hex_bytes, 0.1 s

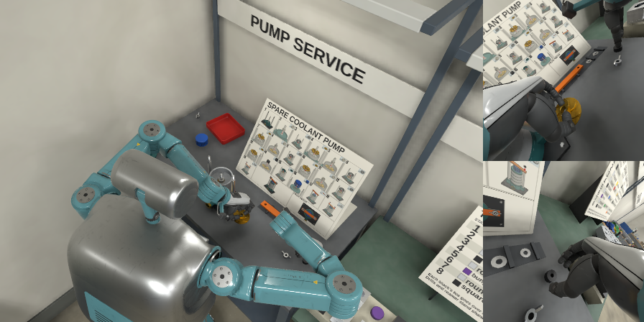R 261 1196 589, 0 100 0, 97 0 -25, 44, tips 15 18 124, 24 76 126, 7 77 125. L 29 1175 737, 8 99 -12, -86 1 -52, 7, tips 18 -31 106, 18 -62 108, 6 -44 66. Base. Camera 1240, 2 76 65, 100 -3 0

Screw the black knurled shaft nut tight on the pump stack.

8008008008008008008B18008008008008008008008008007B78826F9800800800FFF800800800800800800800800800800800800
